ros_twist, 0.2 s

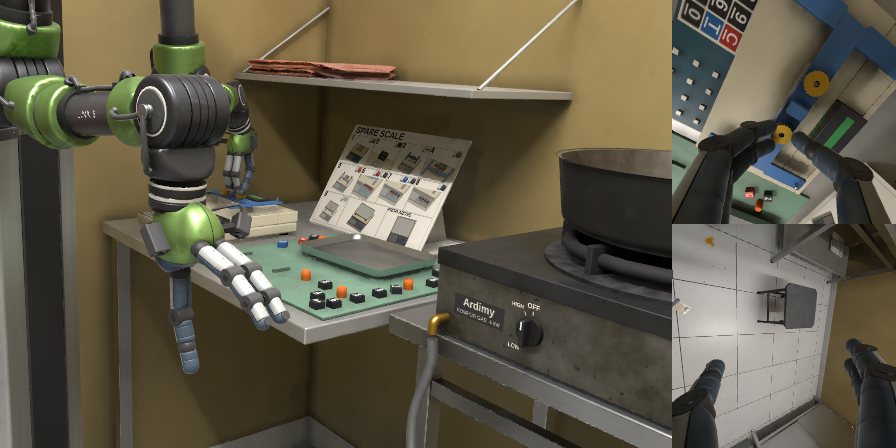R 336 -398 148, 48 -34 -81, 66 -47 59, 126, tips 0 -75 146, 12 74 147, -12 74 147. L 107 683 112, 0 0 -100, 30 95 0, 16, tips 0 17 145, 12 -16 146, -12 -16 146. Base. Camera 498 -1076 423, -8 97 -21, 99 9 5

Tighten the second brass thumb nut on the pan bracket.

right_twist: {linear: {x: 0.000, y: 0.000, z: 0.000}, angular: {x: 0.00, y: 0.00, z: 0.00}}
right_gripper: {position: 0.126}
right_thumb: {thumb_x: 0.000, thumb_y: 0.000, thumb_z: 0.000}
right_index: {index_x: 0.000, index_y: 0.000, index_z: 0.000}
right_middle: {middle_x: 0.000, middle_y: 0.000, middle_z: 0.000}
left_twist: {linear: {x: 0.001, y: -0.003, z: -0.007}, angular: {x: -0.01, y: 0.01, z: -1.38}}
left_gripper: {position: 0.011}
left_thumb: {thumb_x: 0.000, thumb_y: -0.005, thumb_z: 0.001}
left_index: {index_x: 0.000, index_y: 0.000, index_z: -0.001}
left_middle: {middle_x: 0.000, middle_y: 0.004, middle_z: -0.001}
cmd_vel: {linear: {x: 0.000, y: 0.000}, angular: {z: 0.00}}
